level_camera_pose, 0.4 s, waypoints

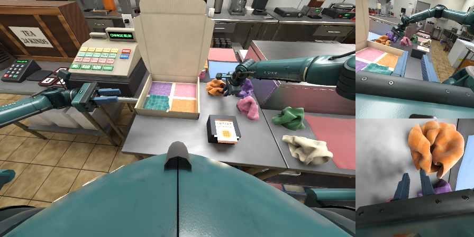R 276 449 544, -1 91 40, -4 -41 91, 24. L -230 292 336, 100 0 8, 8 0 -100, 30. Base. Head 0 52. Camera 496, 0 79 62, 100 0 0
R569612386499591540496459591024 L443573334600500508508500400030 B500500500 E500500

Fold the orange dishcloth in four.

R561606387498594535493465594038 E499500
